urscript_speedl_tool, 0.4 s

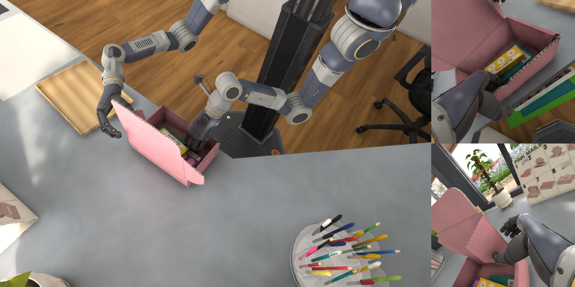R -190 661 433, 68 34 -64, -69 0 -73, 49, tips 16 13 125, 21 78 126, 4 77 126, -13 78 122, -27 78 109. L 26 782 488, 5 99 14, 67 -13 73, 46, tips 15 -17 125, 21 -79 126, 4 -76 125, -12 -77 121, -28 -79 109. Base. Camera 1554, 10 86 51, 99 -11 0

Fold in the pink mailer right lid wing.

speedl(in_tool([0.015, -0.004, 0.044, 0.10, 0.01, -0.03]), a=5) # right
rq_move(181) # right
set_thumb([0.001, -0.007, -0.001]) # right
set_index([0.000, -0.019, 0.002]) # right
set_middle([0.000, -0.012, 0.002]) # right
set_ring([0.000, -0.015, 0.000]) # right
set_little([0.000, -0.014, 0.000]) # right
speedl(in_tool([0.000, 0.000, 0.000, 0.00, 0.00, 0.00]), a=5) # left
rq_move(118) # left
set_thumb([0.000, 0.000, 0.000]) # left
set_index([0.000, 0.004, -0.001]) # left
set_middle([0.000, 0.000, 0.000]) # left
set_ring([0.000, 0.000, 0.000]) # left
set_little([0.000, 0.000, 0.000]) # left
set_base([0.000, 0.000, 0.000])
